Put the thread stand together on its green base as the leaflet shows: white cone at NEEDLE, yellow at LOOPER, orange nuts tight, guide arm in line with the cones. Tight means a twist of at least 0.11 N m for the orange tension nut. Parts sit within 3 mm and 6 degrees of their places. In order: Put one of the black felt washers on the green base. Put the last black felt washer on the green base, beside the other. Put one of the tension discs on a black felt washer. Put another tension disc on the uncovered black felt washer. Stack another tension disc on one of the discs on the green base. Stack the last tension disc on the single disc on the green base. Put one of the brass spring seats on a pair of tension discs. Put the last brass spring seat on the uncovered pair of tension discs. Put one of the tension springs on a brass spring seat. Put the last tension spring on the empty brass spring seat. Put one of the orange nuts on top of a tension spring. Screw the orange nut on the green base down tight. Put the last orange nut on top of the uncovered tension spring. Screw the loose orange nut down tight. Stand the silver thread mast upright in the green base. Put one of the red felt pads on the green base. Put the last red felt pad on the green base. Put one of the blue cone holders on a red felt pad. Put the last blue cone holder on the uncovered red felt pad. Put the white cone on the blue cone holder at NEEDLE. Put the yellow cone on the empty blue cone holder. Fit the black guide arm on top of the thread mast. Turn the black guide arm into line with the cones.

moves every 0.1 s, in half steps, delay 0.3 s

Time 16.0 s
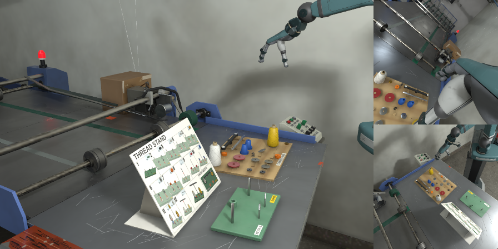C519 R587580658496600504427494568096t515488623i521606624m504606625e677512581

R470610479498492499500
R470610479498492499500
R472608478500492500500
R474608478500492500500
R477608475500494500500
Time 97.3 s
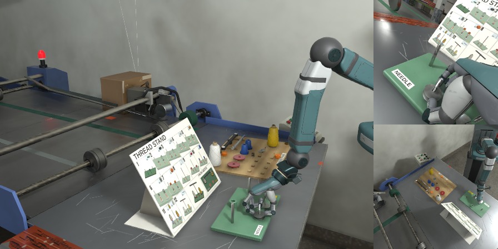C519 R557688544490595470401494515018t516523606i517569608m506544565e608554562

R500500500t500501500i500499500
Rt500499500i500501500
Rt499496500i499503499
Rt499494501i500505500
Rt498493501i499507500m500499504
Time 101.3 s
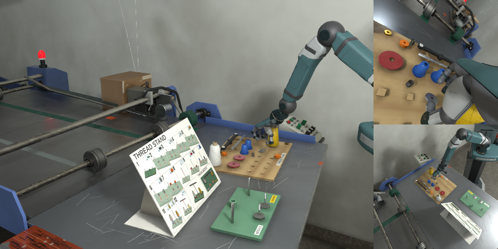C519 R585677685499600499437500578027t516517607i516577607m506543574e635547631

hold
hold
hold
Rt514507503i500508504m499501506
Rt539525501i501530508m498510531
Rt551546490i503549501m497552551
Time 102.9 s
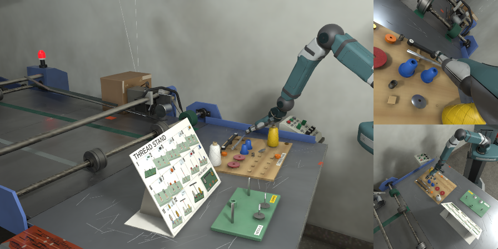C519 R586677692500600500438500579021t559599578i523630610m504640614e636550634

Rt486482496
Rt496495498i500497499m501499493
R500502500t497497498i500495499
R499514498
R499528498i501496499m500500499
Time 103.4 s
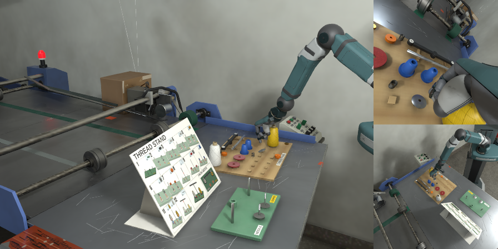C519 R586677692500600500438500579000t524547582i517553626m506544578e636550634

R500536500i500499500
R500536500
R500526500
R499518498
R498508501
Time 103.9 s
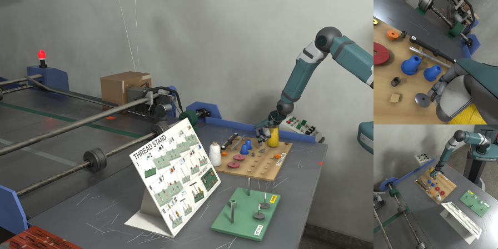C519 R586682692500600500438500579000t521545580i517548624m506544574e634553636

R497504503
R495502505
R493504506
R492504508
R492504510
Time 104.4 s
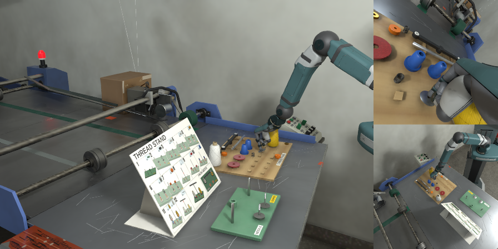C519 R586686692500600500438500579000t521544580i517547624m506544574e633557638

R495504514
R499504513500502500500
R502504514
R505502513500502500500
R507500513500502500500
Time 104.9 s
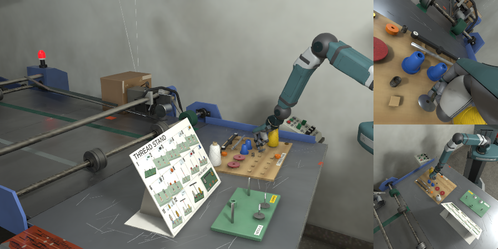C519 R584687695500600500438500579000t521544580i517547624m506544574e633559639

R507500513
R507500513500502500500
R508500514500504500500
R510500514
R509500512
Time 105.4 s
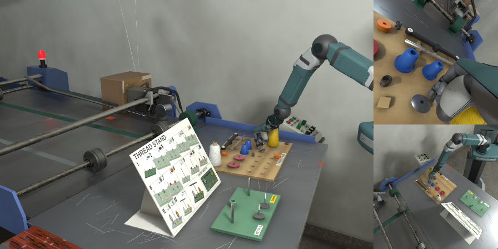C519 R585688698500600500440500580000t521544580i517547624m506544574e633560640

R506500507500502500500
hold
hold
R505488497
R511478493
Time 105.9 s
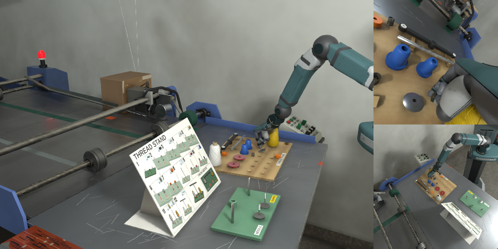C519 R587688701500600500442500581000t521544580i517547624m506544574e634561641

R519480485
R525490477500502500500
R530496472
R529500468
R518502466
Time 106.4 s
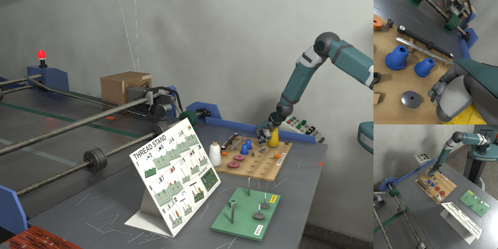C519 R589685700500600500442500582000t521544580i517547624m506544574e636557640

R508504467500498500500
R497504472500496500500
R492504477500496500500
R489502488
R487502499500498500500
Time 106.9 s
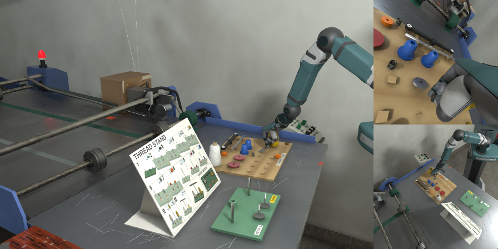C519 R595684692500600500442500582000t521544580i517547624m506544574e637553638

R489502505
R491502504
R490502503
R492502500500498500500
R493504496
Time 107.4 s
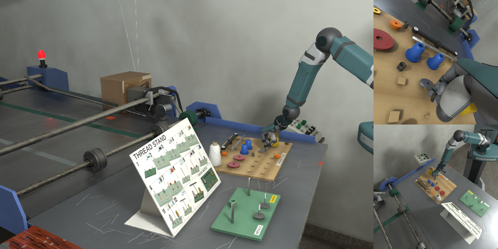C519 R592685689500600500440500580000t521544580i517547624m506544574e636554637

R493504487500498500500
R492504484500496500500
R491502482500496500500
R488502487500496500500
R483502490500496500500
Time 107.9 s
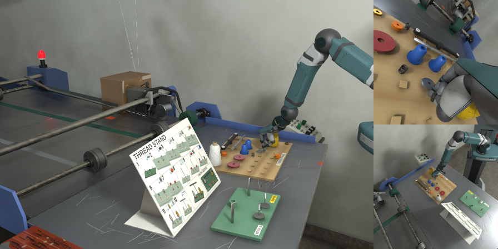C519 R590686689500600500439500580000t521544580i517547624m506544574e634554637

R480504495
R481504499500498500500
R489502505
R496500509
R499500513500502500500
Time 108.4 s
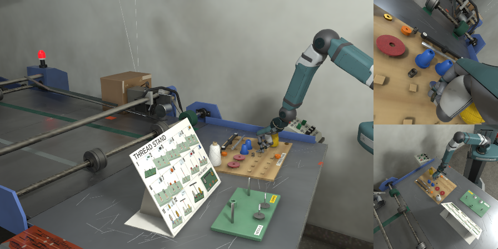C519 R587687685500600500437500577000t521544580i517547624m506544574e632555636

R499500513
R499500513
R501500512500502500500
R501500512
R501500512
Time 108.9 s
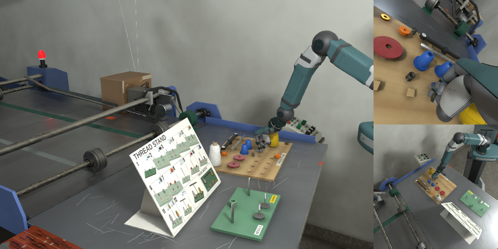C519 R585687688500600500437500578000t521544580i517547624m506544574e632556636

R500500508
hold
hold
hold
R499492504
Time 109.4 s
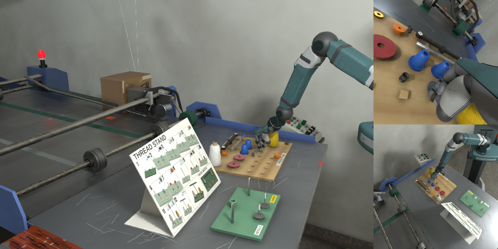C519 R585687691500600500438500578000t521544580i517547624m506544574e632557637

R496484509
R493486514500502500500
R492496519
R491502521
R491504521
R495510512
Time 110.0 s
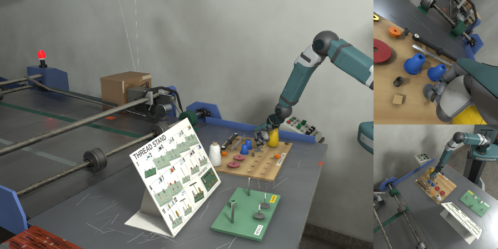C519 R584685693500600500438500579000t521544580i517547624m506544574e633556637

R500516506
R504512507501502502500
R509508510
R513506511500504500500
R514506513
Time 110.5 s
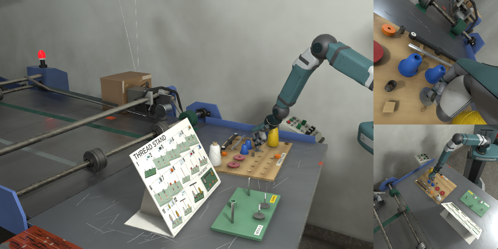C519 R583687696500600500438500579000t521544580i518546624m506544574e632560639

R514506513499502498500i499504501
R514506513499502498500
R516506512500504500500
R514506513500504500500
R510506508
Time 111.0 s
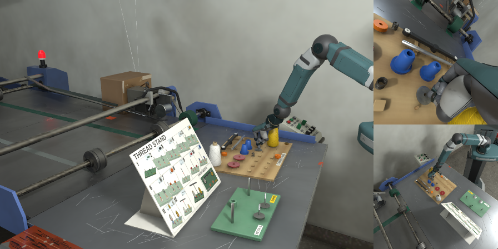C519 R585687699500600500440500580000t521544580i518545624m506544574e633560640

Ri499505502
R502504501
hold
Ri499505501
R499494496502500501500
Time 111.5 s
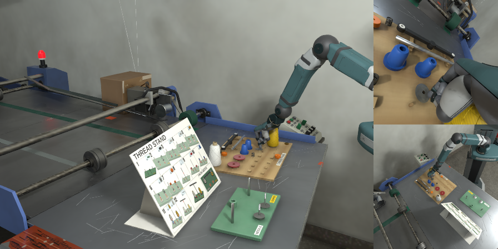C519 R587687702500600500442500582000t521544580i518546624m506544574e635561641

R496482493505498505500
R488480485508496506500
R479488476508494506500i500502501
R476500471508494506500
R473504470508492506500i500501500
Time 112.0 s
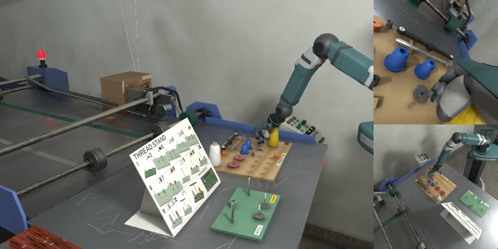C519 R587685701498600503442496581000t521544580i517547624m506544574e635559641

R479510476507494504500i500499500
R488518487
R497518497501500502500
R503510503
R506502509500502500500i500499500
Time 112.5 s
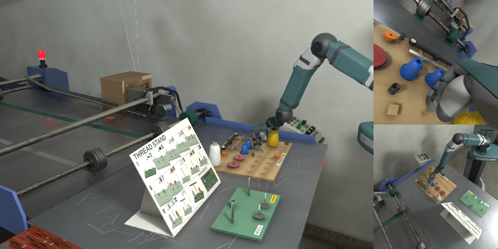C519 R581686695493599509438488577000t521544580i517548625m506544574e632558638

R509502510500502500500
R509502510500502500500i500501500
R509502510500502500500
hold
R503500503
